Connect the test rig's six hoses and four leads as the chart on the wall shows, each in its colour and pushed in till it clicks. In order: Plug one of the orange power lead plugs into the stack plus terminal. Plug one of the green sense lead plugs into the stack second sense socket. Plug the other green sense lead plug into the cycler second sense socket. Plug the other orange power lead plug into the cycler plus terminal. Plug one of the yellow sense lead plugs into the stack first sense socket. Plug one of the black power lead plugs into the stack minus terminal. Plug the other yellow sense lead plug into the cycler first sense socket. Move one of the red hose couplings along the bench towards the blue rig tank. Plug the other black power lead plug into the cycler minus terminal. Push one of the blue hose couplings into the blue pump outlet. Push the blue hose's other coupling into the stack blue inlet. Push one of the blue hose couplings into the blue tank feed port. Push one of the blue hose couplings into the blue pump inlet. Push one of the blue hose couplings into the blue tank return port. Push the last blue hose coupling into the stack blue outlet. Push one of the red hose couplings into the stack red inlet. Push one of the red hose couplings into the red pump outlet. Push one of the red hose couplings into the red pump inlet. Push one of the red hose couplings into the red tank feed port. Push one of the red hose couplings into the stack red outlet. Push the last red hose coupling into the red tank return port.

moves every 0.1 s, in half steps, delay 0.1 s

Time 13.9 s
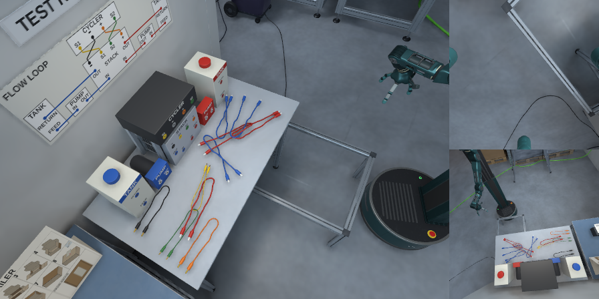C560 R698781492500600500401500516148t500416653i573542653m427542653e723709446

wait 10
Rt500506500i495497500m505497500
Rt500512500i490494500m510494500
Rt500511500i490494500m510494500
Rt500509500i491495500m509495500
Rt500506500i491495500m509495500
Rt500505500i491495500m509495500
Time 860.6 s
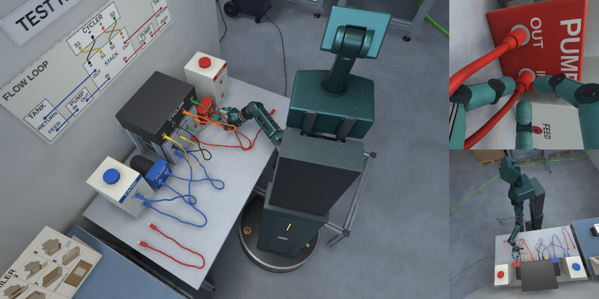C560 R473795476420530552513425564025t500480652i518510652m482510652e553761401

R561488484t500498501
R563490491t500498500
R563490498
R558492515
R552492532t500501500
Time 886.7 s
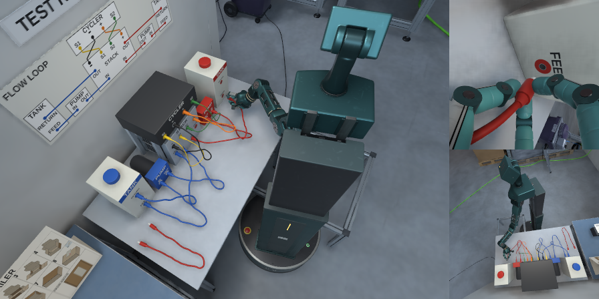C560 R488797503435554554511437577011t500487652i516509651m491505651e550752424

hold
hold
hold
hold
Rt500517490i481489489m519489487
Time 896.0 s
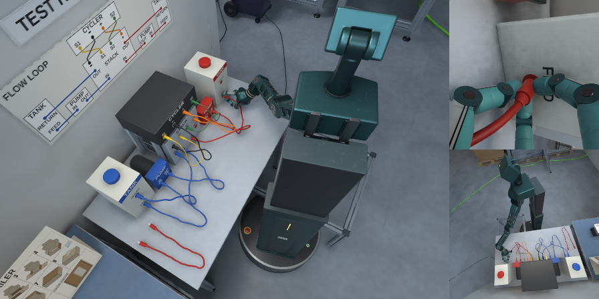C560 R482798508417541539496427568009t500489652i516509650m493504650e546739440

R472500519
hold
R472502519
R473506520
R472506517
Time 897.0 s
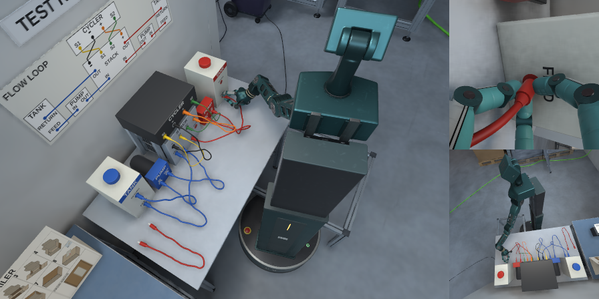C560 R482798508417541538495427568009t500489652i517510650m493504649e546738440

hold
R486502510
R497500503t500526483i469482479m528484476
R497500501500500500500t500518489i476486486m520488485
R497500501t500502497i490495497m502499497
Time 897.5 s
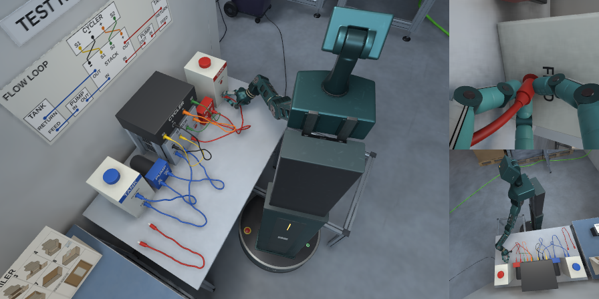C560 R482798508417541539495427568009t500489652i517510650m493504650e547740439

Rt500490500i502501502m489506502
R497500503t500489501i504502503m487508503
R499502504t500490501i505503503m487508503
Rm494504501
Rt500497500m499501500
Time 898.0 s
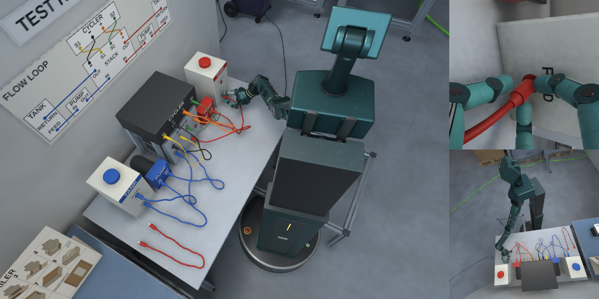C560 R482798508417541538495427568029t500476653i518511652m480512652e547741438

hold
R499500497504506501500
R498498495508516501500t500501500i503502501
R497498490510522502500t500502500
R499496487512524502500
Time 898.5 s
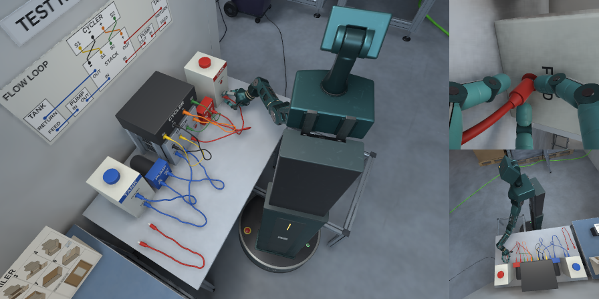C560 R482798508421540546501425566030t500475653i519511652m480512652e548745434

R500496489510522502500t500502500i503502501
R501498492508516501500i501501500
R501500496504508501500i499500499
hold
Ri499499500
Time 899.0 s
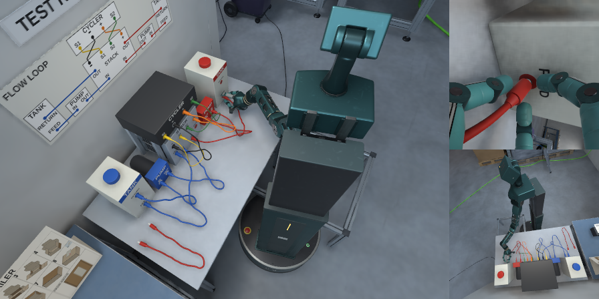C560 R482797506428536559510421560030t500477653i521512653m480512652e549752422

hold
hold
R502504494
R503508491502502501500
R505508493t500501499
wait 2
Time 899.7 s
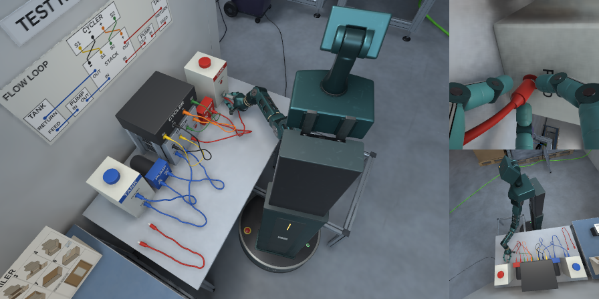C560 R482798505428535560511420559029t500477652i520512653m480512652e550753420

R501500498t500502500i497498499m502499500
Rt500503501i495497500m504498501
Rt500503501m504498500
Rt500504501i496498500m504498500
Rt500505500i495497500m505497500
Rt500505500i495497500
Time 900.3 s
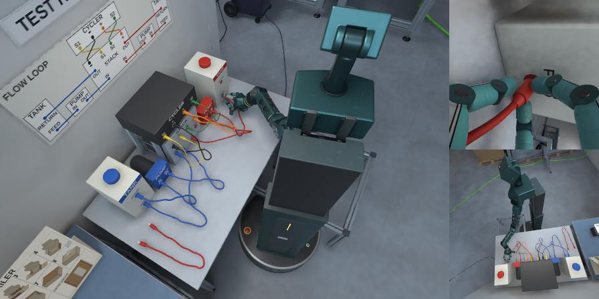C560 R482798505428535560511420559020t500482653i515509653m484509653e550753420

Rt500500499i499500500m505497500
Rt500505498i494496497m505497497
Rt500514493i483490490m516491490
Rt500519491i478487486m520488486
Rt500518491i478487486m521488487
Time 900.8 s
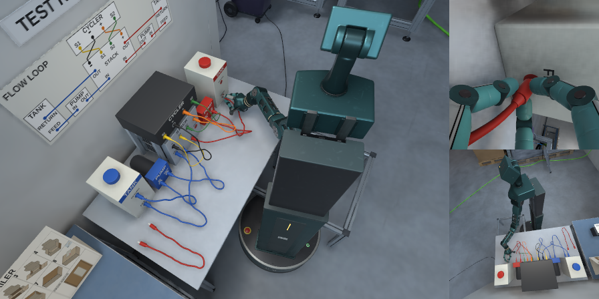C560 R482798505428535560511420559014t500485653i513508653m487507652e550753420

Rt500520490i476486484m523487485
Rt500521488i474485481m525486482
Rt500522487i473484480m526485481
hold
Rt500525485i469482476m530483477
R496500505499498502500t500527483i467481473m532481474
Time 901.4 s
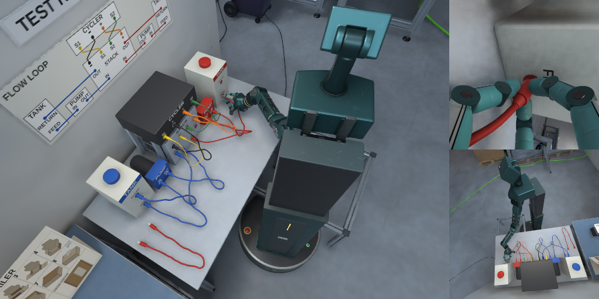C560 R482798505428535560511420559012t500486652i513507652m488507652e550753420

R491500507501498503500t500528482i466480472m533481473
R485498512
R480496514501500503500
R477496517503498503500
R473494520
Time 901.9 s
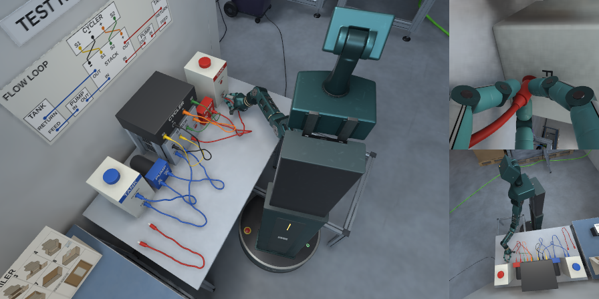C560 R482798505427534560512421560011t500486652i512507652m488507652e549753421

R470494517
R469494514
R471492515
R472490517
hold
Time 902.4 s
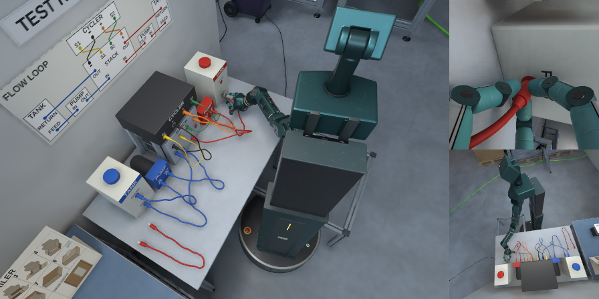C560 R482798505427534560512420559011t500486652i512507652m488507652e549753422

R473492520
R475494523503498503500
R475496523
R475498523
R473500520
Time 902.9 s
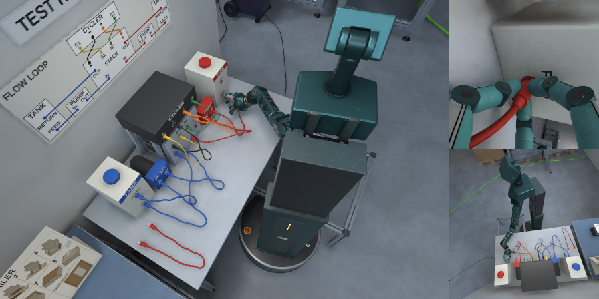C560 R482798506426533559512421560011t500486652i512507652m488507651e549752423

R472500517
R470500517
R472498517
R472496517
hold
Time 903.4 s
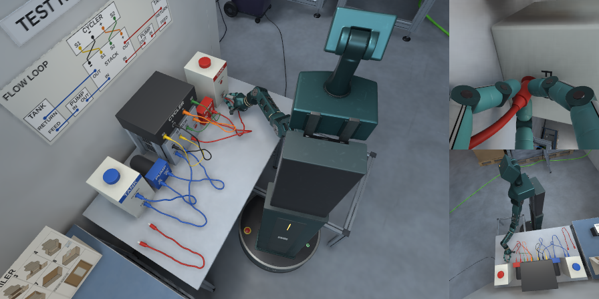C560 R482798506426533559512420559011t500487652i512507652m488507651e549752422

hold
R486498510502500501500
R497500501t500527483i467481473m532481474
R500500500t500519488i475486482m524486482
Rt500504497i493496495m507496495
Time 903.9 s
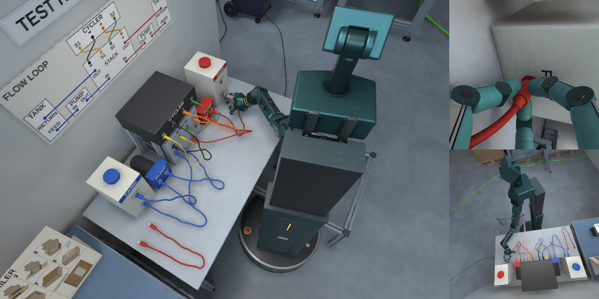C560 R482798505427533559512420559011t500486652i512507652m488507651e550753421

Rt500492500i506504500m494504500
R499500502500500500500t500491501i508505501m492505501
Rt500491501i509505501m492505502
Rt500494501i505503501m495503501
R501500498t500496500i501501500m499501500
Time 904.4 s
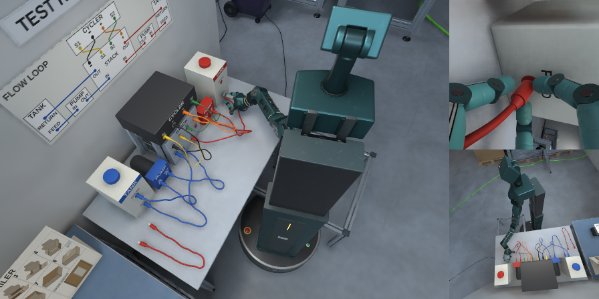C560 R482798506427533559512420559027t500477652i519511652m481511652e550753421

Rt500498500
R501500498499500497500
R502502501500502496500t500501500
hold
Rt500502500
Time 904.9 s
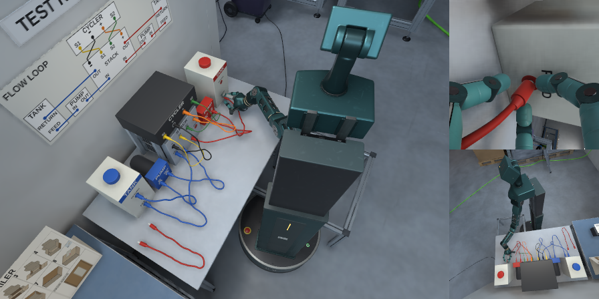C560 R482798506428534560511420559032t500474653i520512652m480512652e549753421

R501500498500500500500
Rt500502500
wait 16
Rt500499500
hold
hold
hold
hold
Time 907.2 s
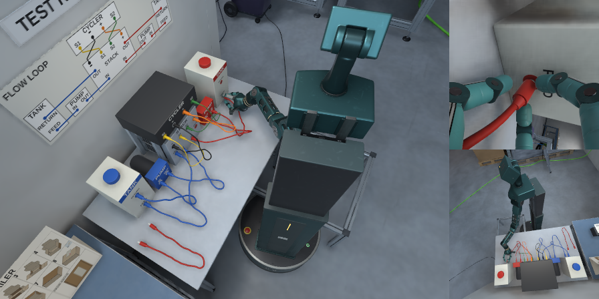C560 R482798506428535560511420559030t500477653i520512652m480512652e549753421

R502500501
R503498499497498501500t500501500
hold
R502500501
hold
Rt500505500i496498500m504498500
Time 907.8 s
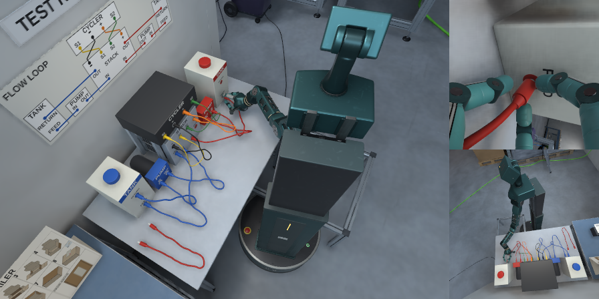C560 R482798505428535559511421561030t500477652i520512652m480512652e550753421

hold
Rt500505500i496498500m504498500
Rt500505500i496498500m504498500
Rt500505500i496498500m504498500
Rt500500499i496498500m504498500
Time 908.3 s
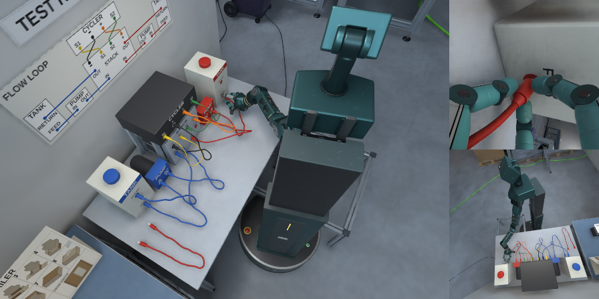C560 R482798505428536559511421561018t500484653i515509653m485509652e550753421

Rt500499499i499500500m504498500
Rm502499500
Rt500510496i490494494m509495494
Rt500517493i482489489m517490489
Rt500518491i479488487m519489487
Rt500519490i478487485m521488486
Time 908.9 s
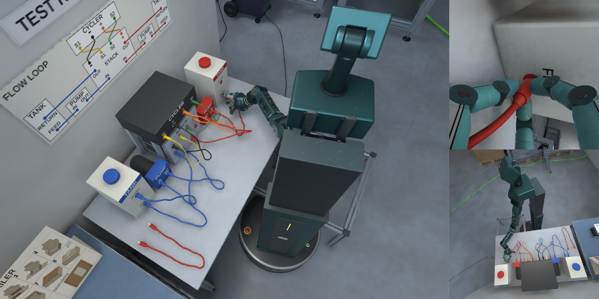C560 R482798505428535559511421561013t500485652i513508652m488507652e550753421

Rt500520489i476486483m523487484
Rt500521488i475485482m524486482
hold
R497500501t500526484i469482476m529483476
R493500506t500527483i468482474m530482475
R487500512
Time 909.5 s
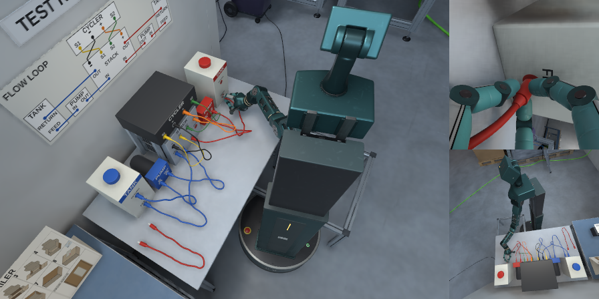C560 R482798505428535559511421561011t500486652i512507651m489507651e549753421

R481500516
R478500519
R472498524
R469498525
R467500520
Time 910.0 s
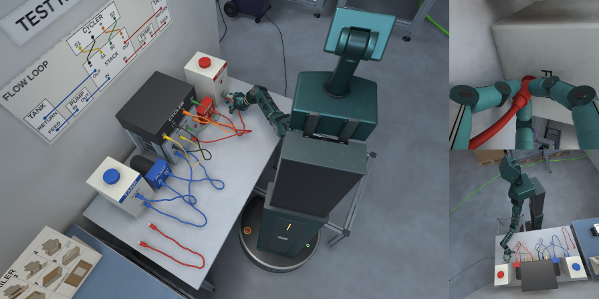C560 R482798506428536559511421561011t500486651i512507651m489506651e548752423

R467498520
R469496520
R470494523
R473494526
R474496529
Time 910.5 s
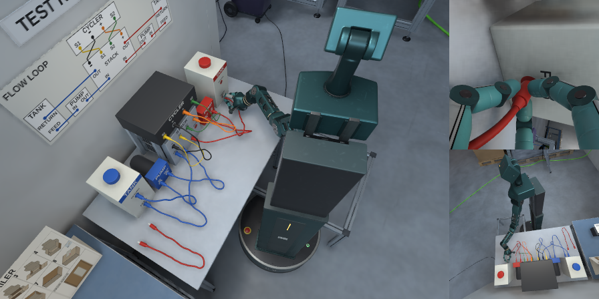C560 R481797506428536559511422561010t500486651i512507650m489507650e548752423

R474500529504500501500
R474502529
R472506528
R471506526
R470506523
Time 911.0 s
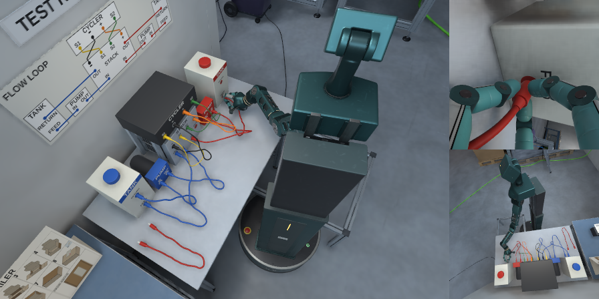C560 R481797506427535559511421561010t500486651i512507650m489506650e548751424

R469504520
R470502523
R472500524
hold
hold
R468500524
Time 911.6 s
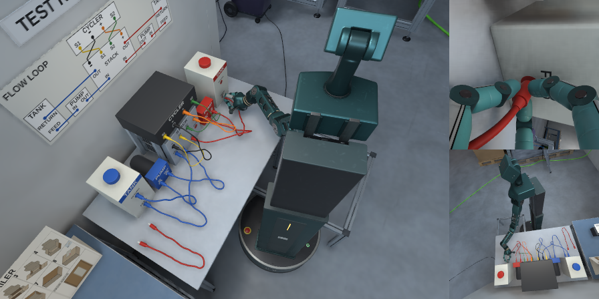C560 R481797506427535559511421561010t500486651i512507650m489506650e548752423

R464500523
R463500520
R461500518
R463496520
R464494521
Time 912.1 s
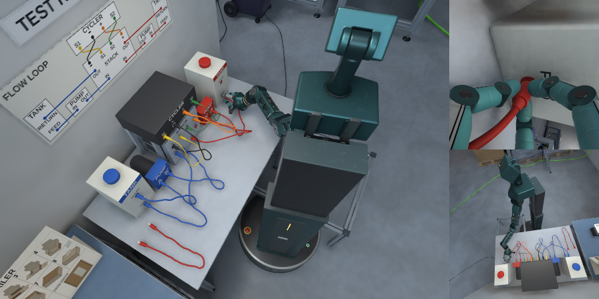C560 R481797506428535560511421561010t500486651i512507650m488507650e548752423

R465494525
R466494528
R468498529
R469500531
R468504529
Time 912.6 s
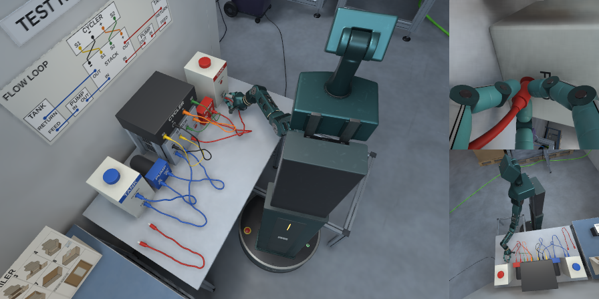C560 R481797506428536559511421561010t500486651i512507650m489507650e548751424

R467506526
R464506523
R463506520
R464504521
R466500524
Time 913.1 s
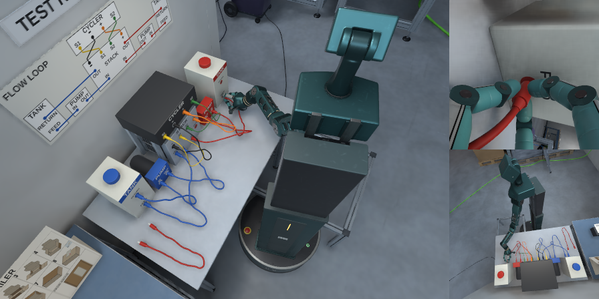C560 R481797506428535559511421560010t500487651i512507650m489507650e548751423

hold
hold
R477500517
R485500512
R492500504
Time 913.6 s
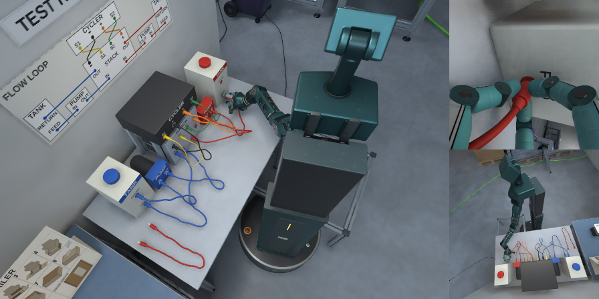C560 R481797506428535559511421560010t500486651i512507650m489507650e548752423

R498500499
R499500497
R500500500
hold
Rt500524486i472484479m528484480
Rt500519490i477487485m522487486
R501500503497494503500t500517491i480488487m520489488
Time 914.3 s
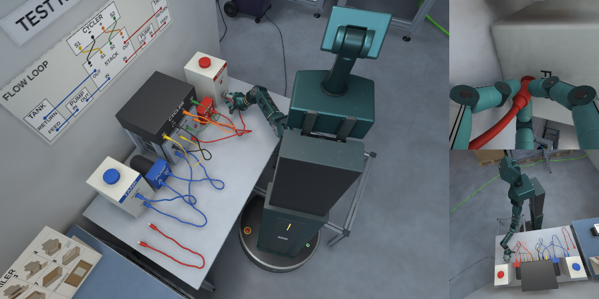C560 R482797506427535559511421560011t500486651i512507650m489507650e549753422

R502500505491488507500t500517491i480489488m519489488
R502502505488486510500t500519490i478488486m521488487
R502502505490486511500t500520489i477486485m523487485
R504502506490486511500t500522487i475485482m525486483
R504500506490486509500
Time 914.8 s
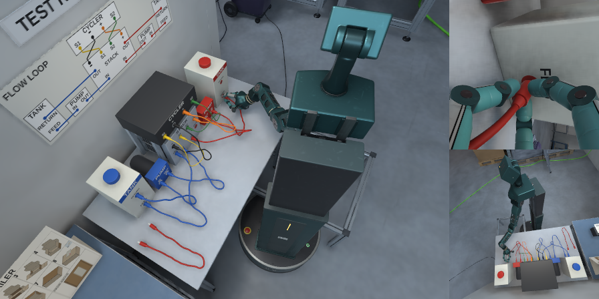C560 R482798506420534550510426567011t500486652i512507651m488507650e550749428

Ri475486483m524486484
R501500503t500521488
hold
hold
R494500504t500526484i471483477m529483478
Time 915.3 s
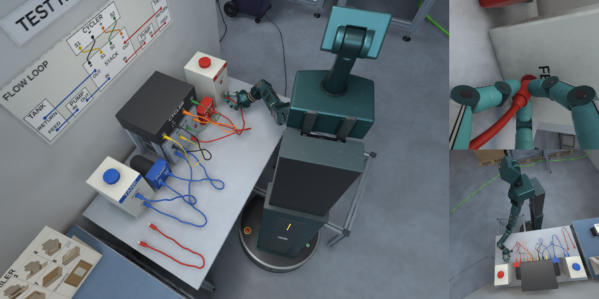C560 R482798506416533544509429570011t500486652i512507651m488507650e550745434

R488500508t500527482i469482475m530483476
R483500511
R480502514
R475502516
R472502517500500500500
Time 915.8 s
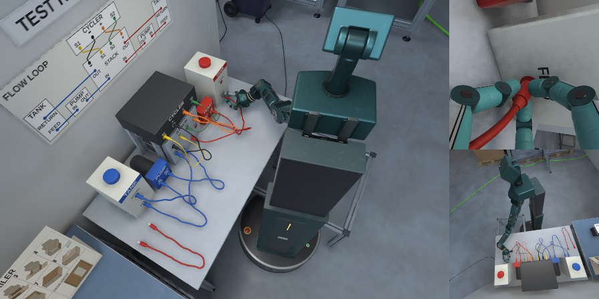C560 R482798507416533544509430571010t500486652i512507651m489507650e549743436

R477502517
R478502513
hold
hold
R486502510
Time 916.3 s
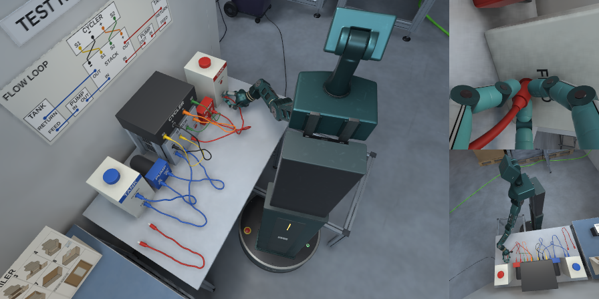C560 R481798508416533543509430571010t500487652i512507650m489507650e548741438

R494500504
R502500501
R506500496
R507500494
hold
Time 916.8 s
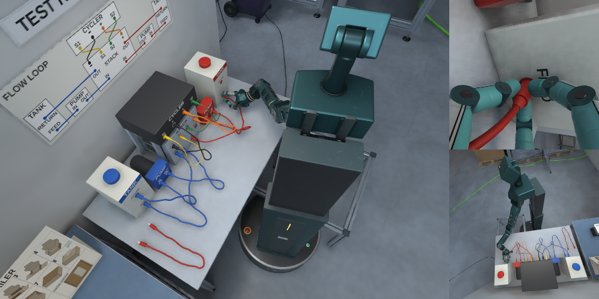C560 R481798507416533544509430570010t500486652i512507651m489507650e549744435

R508500496
hold
Rt500529480i466481471m533481472
R505500498t500531478i464479468m535480469
R500500500i465480468
Rt500523486i473484479m527485480
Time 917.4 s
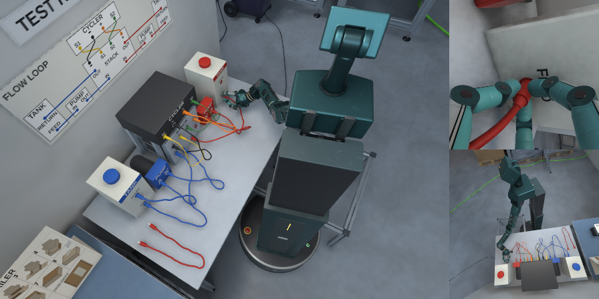C560 R481797507416533544509430570010t500487652i512507651m489507650e549744435

R500500500t500506496i491495494m508495495
Rt500493500i506503501m494504502
Rt500491501i508505502m492505503
Rt500492501i509505502m491505503
Rt500494501i505503502m495503502
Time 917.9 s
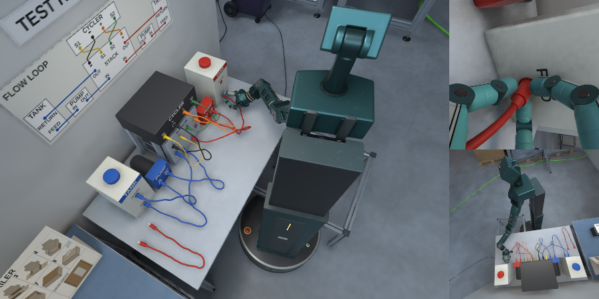C560 R481797508416533544509430571020t500481652i515509651m485509651e549744435

Ri504502501m499501500
R501498496
R510482489i504502502
R520466480
R531456473t500501500i500500501
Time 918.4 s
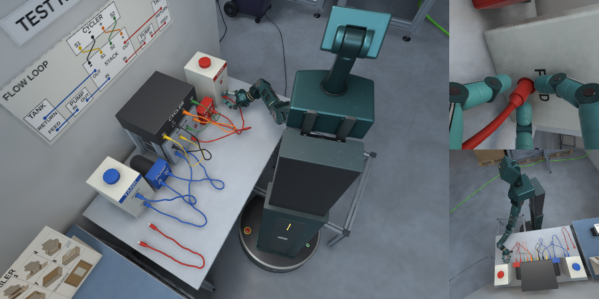C560 R481796507416533544509430571030t500475653i520511652m481511653e549745433

R537452469i499499500
R543452469t500502500i498499499
R542454473
R536460477
R528470481t500501500
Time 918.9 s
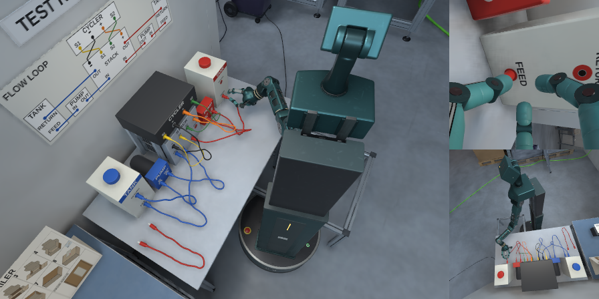C560 R491784499417533544509430571029t500477653i520511653m481511653e555753422

R517484489
R506494496
hold
hold
R509480499
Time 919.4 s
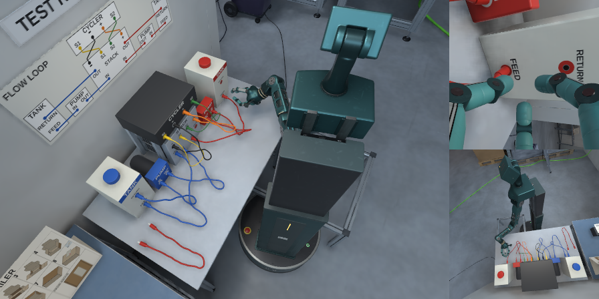C560 R495780497416533544509430571028t500478653i519511652m481511653e557755419

R522456498t500499500
R533432497502502501500
R533416502503504503500
R527404514507508505500
R517398528510514508500
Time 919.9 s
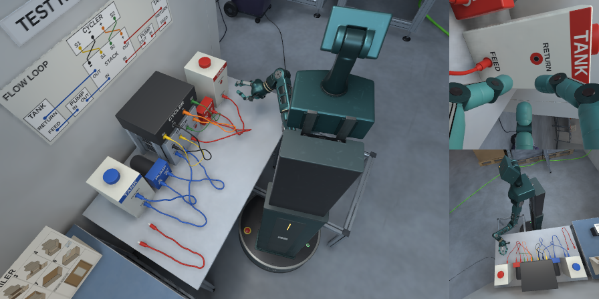C560 R502765497417531546512429569029t500477653i519511652m481511653e559755420

R509396538515518510500
R506394543517520511500
R503392544517522511500
R503392544517522511500
R503394544518522509500
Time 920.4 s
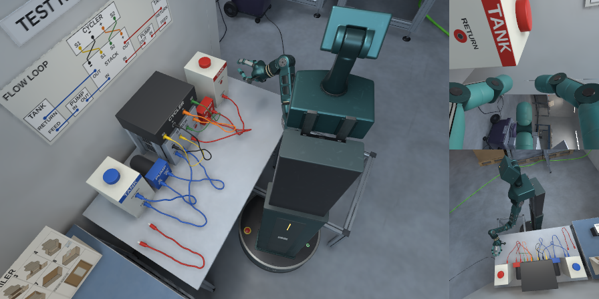C560 R504736507425518563529422556029t500477653i519511652m481511653e559751427

R503394544519522507500
R501400543519522507500
R501408539517520506500
R502430530514514503500
R501452520510510502500
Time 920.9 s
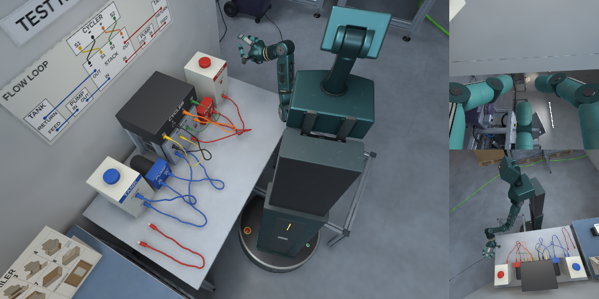C560 R505710519437502578542417536029t500477653i519511652m481511653e556744436

R500476511
hold
hold
hold
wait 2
B495500500
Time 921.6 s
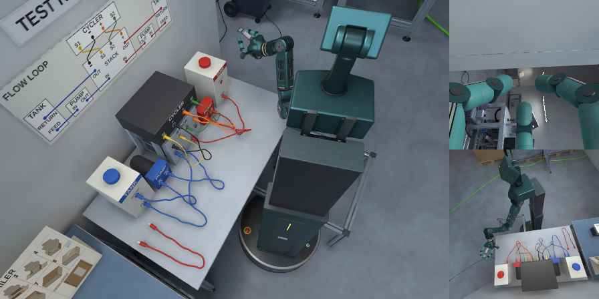C560 R505706521440500580543416532029t500477653i519511652m481511653e555742439

B486500500
R500498496 B474500499
B464500499
B455500500
B447500500
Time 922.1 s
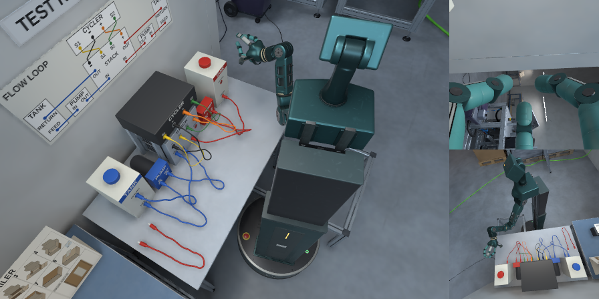C560 R503706510440500580544416532029t500477653i519511652m481511653e553742430

B441500499
B436500498
B432500498
B430500498
B430500498
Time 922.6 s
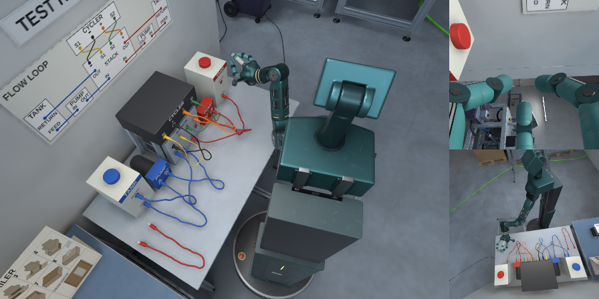C560 R495706478440500580544416532029t500477653i519511652m481511653e545742399

B431500498
R501500503 B435500498
B440500498
B446500498
B454500498
